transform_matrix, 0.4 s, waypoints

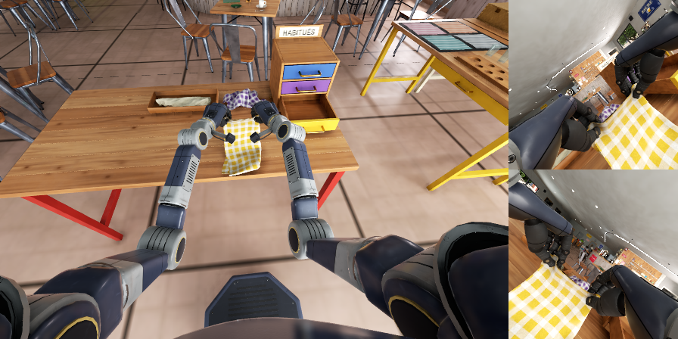R 718 -75 158, 57 20 -79, 75 26 61, 0, tips 17 45 124, 22 59 125, 5 53 127, -12 46 121, -27 51 110. L 721 45 158, 57 -21 -80, -74 28 -61, 0, tips 17 -45 122, 25 -56 126, 4 -52 124, -12 -48 121, -28 -49 110. Base. Head -6 54. Camera 108 -7 662, 58 -6 -82, -10 -100 0
right matrix: -0.329 0.750 0.574 0.718 0.944 0.263 0.198 -0.075 -0.002 0.607 -0.795 0.158; gripper: 0.000; thumb: 0.017 0.045 0.124; index: 0.022 0.059 0.125; middle: 0.005 0.053 0.127; ring: -0.012 0.046 0.121; little: -0.027 0.051 0.110
left matrix: -0.353 -0.744 0.567 0.721 -0.936 0.280 -0.214 0.045 0.001 -0.606 -0.796 0.158; gripper: 0.000; thumb: 0.017 -0.045 0.122; index: 0.025 -0.056 0.126; middle: 0.004 -0.052 0.124; ring: -0.012 -0.048 0.121; little: -0.028 -0.049 0.110
base: 0.000 0.000 0.000
head: -0.098 0.949

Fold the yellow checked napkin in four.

right matrix: -0.328 0.723 0.608 0.682 0.945 0.254 0.208 -0.074 -0.004 0.642 -0.766 0.199; gripper: 0.001; thumb: 0.018 0.072 0.111; index: 0.020 0.044 0.119; middle: 0.005 0.042 0.121
left matrix: -0.353 -0.719 0.598 0.684 -0.936 0.272 -0.225 0.045 -0.001 -0.639 -0.769 0.199; thumb: 0.018 -0.064 0.112; index: 0.019 -0.038 0.119; middle: 0.005 -0.046 0.121
